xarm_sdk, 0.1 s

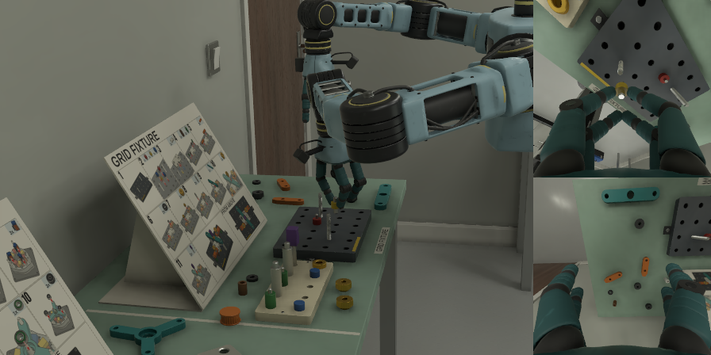R 498 -193 202, 0 0 -100, 0 100 0, 112, tips 19 -66 131, 19 66 131, -19 66 131, -19 -66 131. L 390 110 100, -10 -9 -99, 72 -69 -1, 13, tips 19 13 131, 19 -15 131, -19 -6 128, -19 7 128. Base. Camera 124 1513 596, 27 -91 -30, -96 -27 -5
right.set_servo_cartesian([497.8, -193.1, 202.1, -179.9, -0.1, -180.0])
right.set_gripper_position(850)
right.move_thumb(18.6, -65.9, 131.2)
right.move_index(18.6, 65.7, 131.2)
right.move_middle(-18.6, 65.7, 131.2)
right.move_ring(-18.6, -65.7, 131.2)
left.set_servo_cartesian([389.7, 109.5, 99.9, -179.3, 7.9, 46.2])
left.set_gripper_position(97)
left.move_thumb(18.6, 13.5, 130.7)
left.move_index(18.6, -15.5, 130.6)
left.move_middle(-18.6, -6.5, 127.8)
left.move_ring(-18.6, 6.6, 127.5)
base.move(0.0, 0.0, 0.0)

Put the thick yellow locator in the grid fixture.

right.set_servo_cartesian([497.4, -193.2, 202.2, -180.0, 0.0, -180.0])
left.set_servo_cartesian([402.4, 85.6, 68.3, -180.0, 8.0, 48.6])
left.set_gripper_position(4)
left.move_thumb(18.6, 5.1, 127.8)
left.move_index(18.6, -2.6, 125.6)
left.move_middle(-18.6, -3.8, 126.7)
left.move_ring(-18.6, 3.3, 126.2)
